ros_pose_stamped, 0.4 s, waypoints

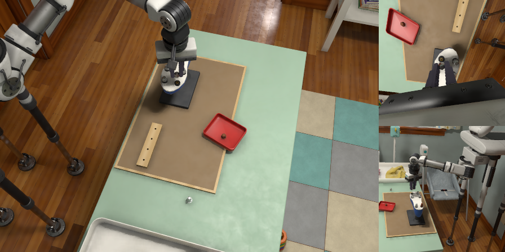R 732 129 213, -1 0 -100, -96 -28 1, 15. Camera 865 -550 1051, -7 51 -86, 99 14 0
pose: {position: {x: 0.7322, y: 0.1286, z: 0.2128}, orientation: {x: 0.800, y: -0.601, z: -0.002, w: 0.002}}
gripper: {position: 0.0147}

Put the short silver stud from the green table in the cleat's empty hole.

pose: {position: {x: 0.7330, y: 0.1283, z: 0.1921}, orientation: {x: 0.799, y: -0.601, z: -0.001, w: 0.002}}
gripper: {position: 0.0000}
